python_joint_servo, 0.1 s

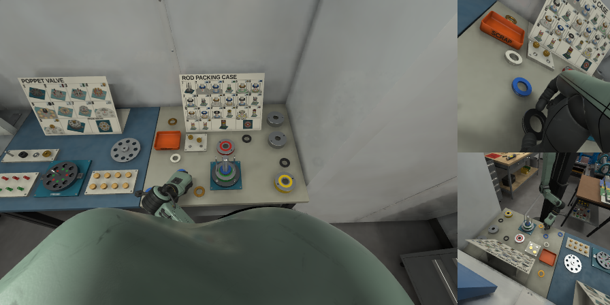R joints -82 -3 106 -33 -86 63, 243 404 29, 0 0 -100, 96 28 0, 27, tips 22 24 130, 22 88 131, 8 52 78, -13 50 70. Torso joints 764. Base. Head 34 58. Camera 87 39 880, 44 30 -85, 56 -83 0
arm.servo_j([-1.430, -0.061, 1.854, -0.585, -1.504, 1.102])
arm.gripper.move(0.027)
arm.move_thumb(0.022, 0.024, 0.130)
arm.move_index(0.022, 0.088, 0.131)
arm.move_middle(0.008, 0.052, 0.078)
arm.move_ring(-0.013, 0.050, 0.070)
torso.move(0.764)
base.move(0.000, 0.000, 0.000)
head.move(0.598, 1.010)

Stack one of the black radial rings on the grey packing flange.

arm.servo_j([-1.431, -0.058, 1.867, -0.584, -1.520, 1.091])
arm.gripper.move(0.012)
arm.move_thumb(0.023, 0.039, 0.125)
arm.move_index(0.024, 0.073, 0.125)
arm.move_middle(0.008, 0.053, 0.076)
arm.move_ring(-0.013, 0.050, 0.068)
head.move(0.596, 1.010)
